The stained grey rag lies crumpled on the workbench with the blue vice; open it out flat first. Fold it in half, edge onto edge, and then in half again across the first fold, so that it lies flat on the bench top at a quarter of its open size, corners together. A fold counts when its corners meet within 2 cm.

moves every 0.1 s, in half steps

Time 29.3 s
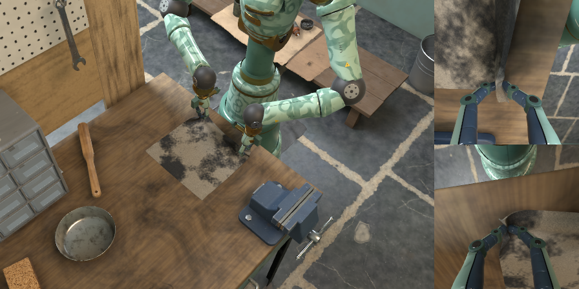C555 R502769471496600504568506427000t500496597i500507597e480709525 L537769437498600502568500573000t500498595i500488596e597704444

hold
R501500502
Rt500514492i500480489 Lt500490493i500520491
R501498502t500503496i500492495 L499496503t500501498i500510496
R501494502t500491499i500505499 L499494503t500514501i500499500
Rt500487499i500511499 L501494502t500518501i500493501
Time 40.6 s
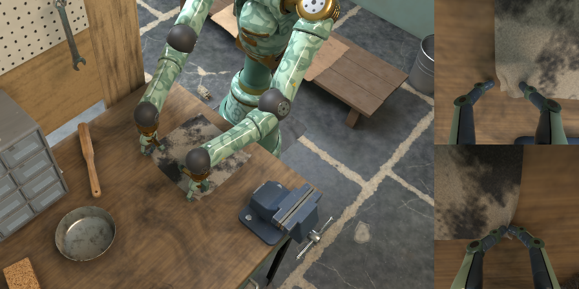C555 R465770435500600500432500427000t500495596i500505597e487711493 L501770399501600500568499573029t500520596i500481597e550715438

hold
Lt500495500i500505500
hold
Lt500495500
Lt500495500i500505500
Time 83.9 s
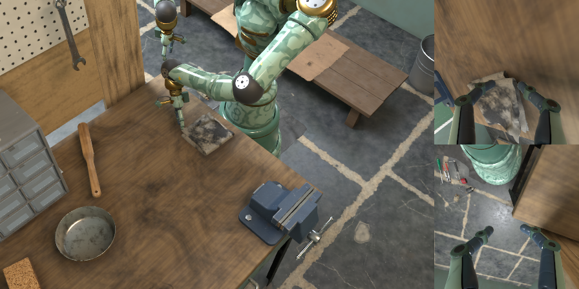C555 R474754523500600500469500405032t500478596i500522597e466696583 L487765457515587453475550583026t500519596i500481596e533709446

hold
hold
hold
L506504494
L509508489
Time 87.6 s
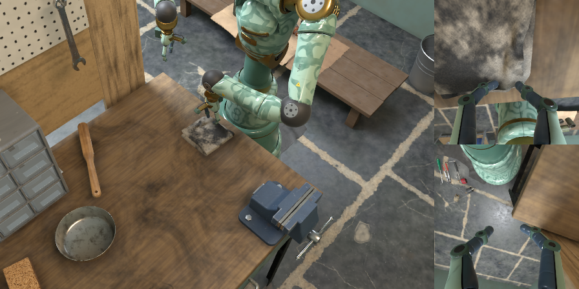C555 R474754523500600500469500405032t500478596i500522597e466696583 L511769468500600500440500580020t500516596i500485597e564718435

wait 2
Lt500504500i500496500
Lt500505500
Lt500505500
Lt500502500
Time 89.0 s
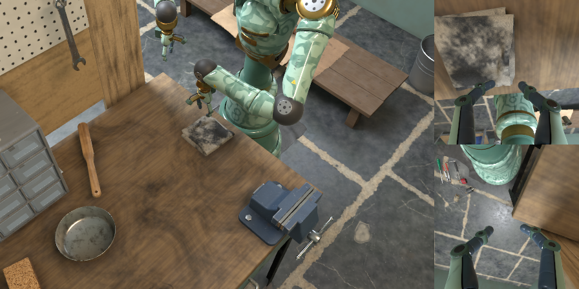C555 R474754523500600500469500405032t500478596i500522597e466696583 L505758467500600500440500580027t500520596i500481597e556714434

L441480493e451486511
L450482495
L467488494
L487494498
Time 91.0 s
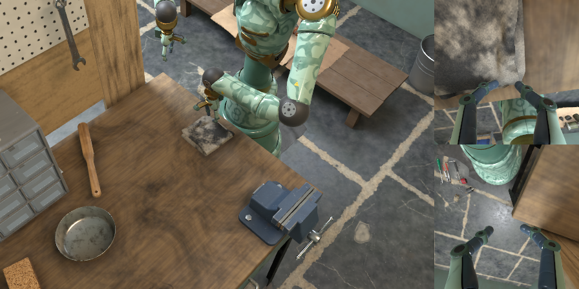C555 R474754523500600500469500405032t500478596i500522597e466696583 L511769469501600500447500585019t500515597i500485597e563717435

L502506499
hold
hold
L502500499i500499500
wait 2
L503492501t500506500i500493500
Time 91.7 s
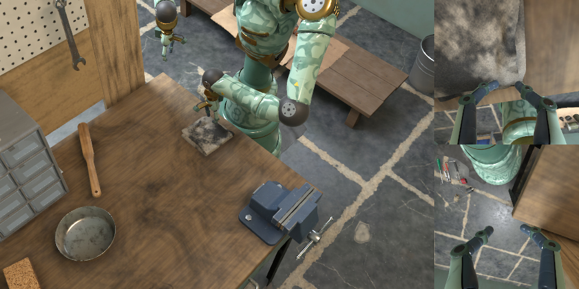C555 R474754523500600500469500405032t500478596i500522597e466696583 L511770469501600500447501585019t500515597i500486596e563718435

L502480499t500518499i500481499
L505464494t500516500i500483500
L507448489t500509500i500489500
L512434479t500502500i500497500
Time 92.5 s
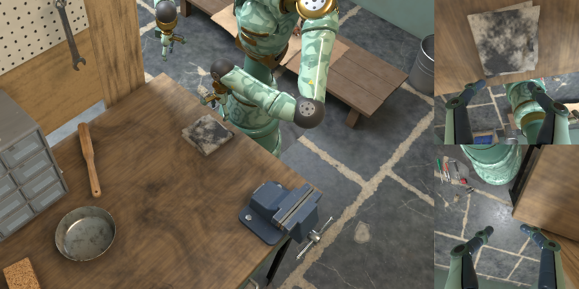C555 R474754523500600500469500405032t500478596i500522597e466696583 L517750457501600500447500585050t500531597i500469597e571707426

L547466423
L546468425
L543470430
L536474441
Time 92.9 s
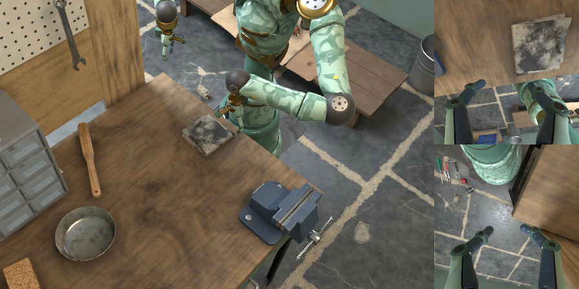C555 R474754523500600500469500405032t500478596i500522597e466696583 L526743441500600500447500585050t500531597i500469597e586697422

L528480456
L516488476
hold
L502498499
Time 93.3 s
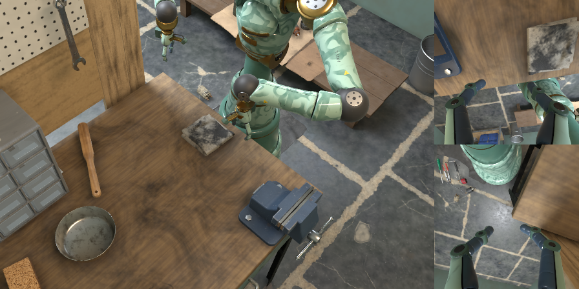C555 R474754523500600500469500405032t500478596i500522597e466696583 L530740434501600500447500585050t500531597i500469597e591694422

hold
hold
hold
hold
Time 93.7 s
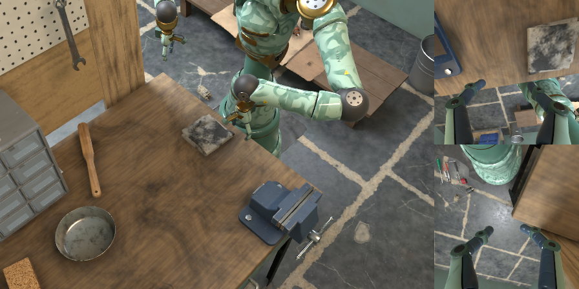C555 R474754523500600500469500405032t500478596i500522597e466696583 L530740434501600500447500585050t500531597i500469597e591694422

hold
hold
hold
hold
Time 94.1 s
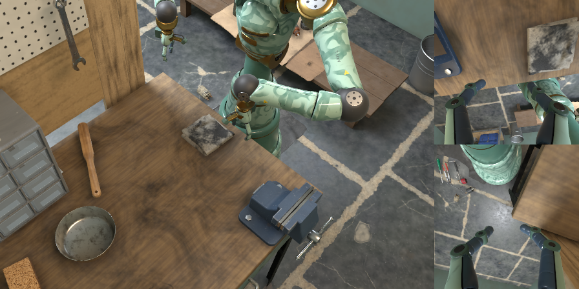C555 R474754523500600500469500405032t500478596i500522597e466696583 L530740434501600500447500585050t500531597i500469597e591694422

done
